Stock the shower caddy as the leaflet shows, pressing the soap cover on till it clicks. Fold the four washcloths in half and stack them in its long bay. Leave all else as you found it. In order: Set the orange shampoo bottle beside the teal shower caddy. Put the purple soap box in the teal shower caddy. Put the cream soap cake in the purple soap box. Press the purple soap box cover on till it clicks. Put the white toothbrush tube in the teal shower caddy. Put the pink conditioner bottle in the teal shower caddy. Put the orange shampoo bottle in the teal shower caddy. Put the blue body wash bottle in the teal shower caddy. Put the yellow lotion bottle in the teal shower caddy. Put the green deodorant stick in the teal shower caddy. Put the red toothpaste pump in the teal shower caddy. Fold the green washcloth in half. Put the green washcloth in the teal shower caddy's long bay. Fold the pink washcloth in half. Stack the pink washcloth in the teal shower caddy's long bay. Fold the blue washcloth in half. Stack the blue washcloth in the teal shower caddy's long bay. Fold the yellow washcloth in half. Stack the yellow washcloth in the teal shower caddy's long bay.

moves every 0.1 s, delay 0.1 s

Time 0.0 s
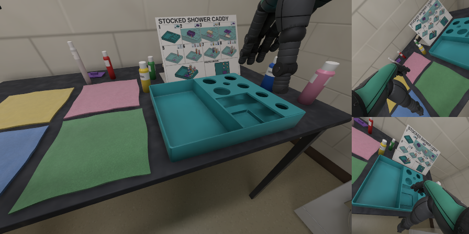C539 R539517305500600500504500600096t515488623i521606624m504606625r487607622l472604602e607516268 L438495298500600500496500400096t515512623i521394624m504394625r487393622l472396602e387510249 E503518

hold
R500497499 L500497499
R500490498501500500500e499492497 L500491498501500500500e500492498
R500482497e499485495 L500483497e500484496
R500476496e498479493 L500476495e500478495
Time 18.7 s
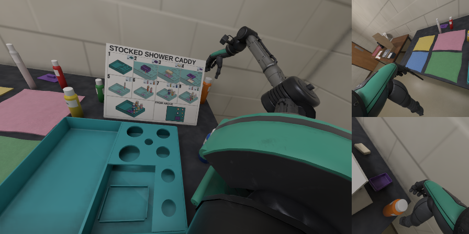C538 R563554427500600500451500587075t515502625i521592626m504592625r488592622l472594608e589529328 L398501222500600500581500441096t515512623i521394624m504394625r487393622l472396602e412517153 E446531

R500521499
R500518499
R500512499
R500505499
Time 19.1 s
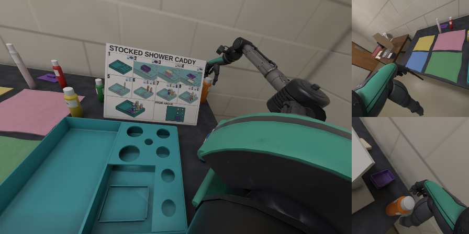C538 R563561426500600500451500587075t515502625i521592626m504592625r488592622l472594608e592529326 L398501222500600500581500441096t515512623i521394624m504394625r487393622l472396602e412517153 E446531

hold
R500500500
hold
Rt500504500i500496500m500495500r500495500l501496501
hold
Ri500496500m500495500r500495500l500496501
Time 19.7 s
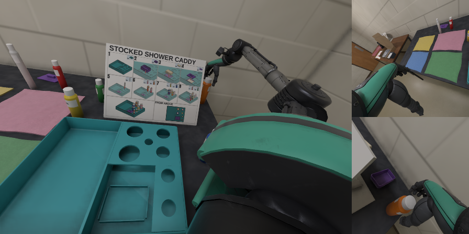C538 R563562426500600500451500587070t515504625i521589626m504589625r488589622l473590609e592529325 L398501222500600500581500441096t515512623i521394624m504394625r487393622l472396602e412517153 E446531

Rt500504500i500496500m500495500r500495500l500493501
Rt500504500i500496500m500495500r500495500
Ri500496500m500495500r500495500l500494500
Rt500504500i500495500m500495500r500495500l500496500
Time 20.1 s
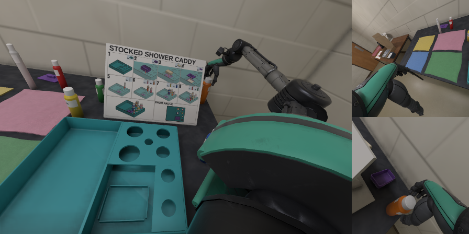C538 R563562426500600500451500587061t515508625i521584626m504583625r488583622l473583610e592529326 L398501222500600500581500441096t515512623i521394624m504394625r487393622l472396602e412517153 E446531

Rt500504500i500495500m500495500r500495500l500496500
Rt500504500i500495500m500495500r500495500l500496500
Rt500504500i500495500m500495500r500495500l500496500
Rt500504500i500495500m500495500r500495500l500496500
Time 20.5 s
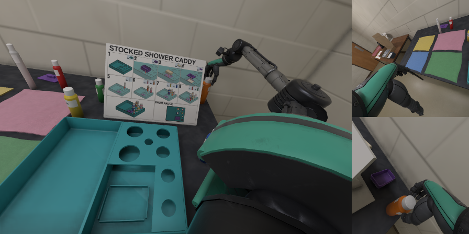C538 R563562426500600500451500587050t515513625i521578626m504577625r488577622l472578609e592529326 L398501222500600500581500441096t515512623i521394624m504394625r487393622l472396602e412517153 E446531

Rt500504500i500495500m500495500r500495500l500496500
Rt500505500i500495500m500495500r500495500l500496500
Rt500505500i500494500m500495500r500495500l500496500
Rt500505500i500494500m500495500r500495500l500496500
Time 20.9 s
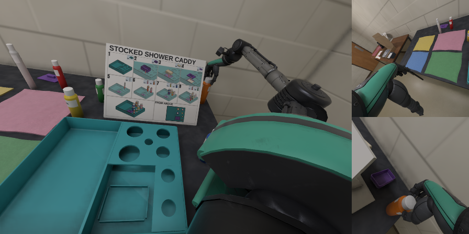C538 R563562426500600500451500587039t515518625i521572626m504571625r488571622l472573609e592529326 L398501222500600500581500441096t515512623i521394624m504394625r487393622l472396602e412517153 E446531

Rt500505500i500494500m500495500r500495500l500495500
Rt500505500i500499500m500495500r500495500l500495500
Rt500501500m500498500r500495500l500495500
Rt501512497i500493498m500497498r500496500l500495500
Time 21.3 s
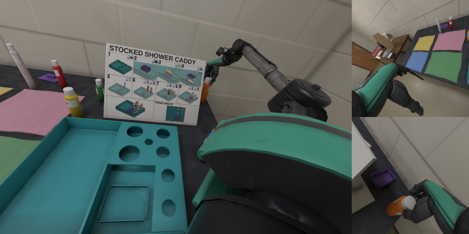C538 R563562426500600500451500587034t515520625i521570626m504568626r488565622l472567609e592529326 L398501222500600500581500441096t515512623i521394624m504394625r487393622l472396602e413517153 E446531

Rt502523494i500486496m500494497
hold
Rt501522494i499486497m500492498r500499500
Rt501522494
R501494497t501523493i499485496
R502483492t502524493
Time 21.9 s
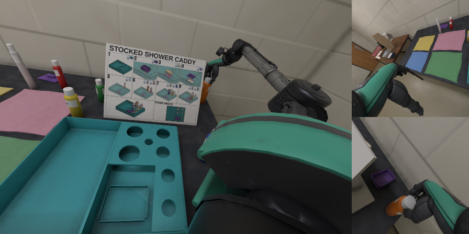C538 R563561426500600500451500587031t515523624i521569626m504568625r488562622l472564609e592529325 L398501222500600500581500441096t515512623i521394624m504394625r487393622l472396602e412517153 E446531

R502478483500498500500t503525493i499483495m501492497e509500492
R502483471500494501500t503528491i499481494m501491496
R502491463500492501500t503529490m501490496
R503495460499492500500
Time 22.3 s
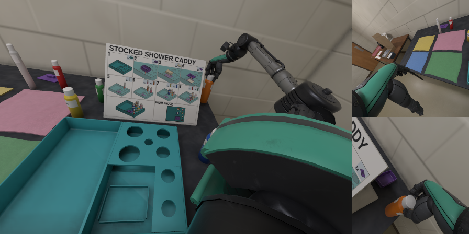C538 R564555417500600500446500584030t515523624i521569626m504567625r488562622l472564609e599528318 L397501222500600500581500441096t515512623i521394624m504394625r487393622l472396602e413517152 E446531

R502497461499493500500
R502498461499493500500i499480493
R503498461500493500500
R503497461500493501500
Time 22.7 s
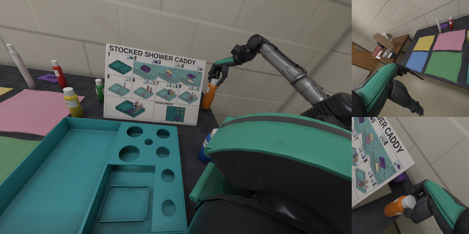C538 R565555401501600500438500579029t515524624i522569626m504567625r488562622l472564609e608528305 L397501222500600500581500441096t515512623i521394624m504394625r487393622l472396602e412517152 E446531

R502496461499493501500
R502497461499493500500
R502498461499493500500
R502498461499493500500
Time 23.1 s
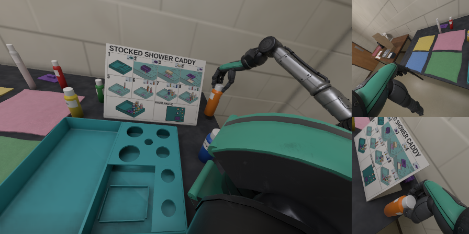C538 R566554384500600501431500572029t515524624i522569626m504567625r488562622l472564609e613530292 L397501222500600500581500441096t515512623i521394624m504394625r487393622l472396602e412517153 E446531

R501499461499492500500
R498499461499490501500
R491499463499489501500e503512481
R483499467499489500500t504529490e502513487
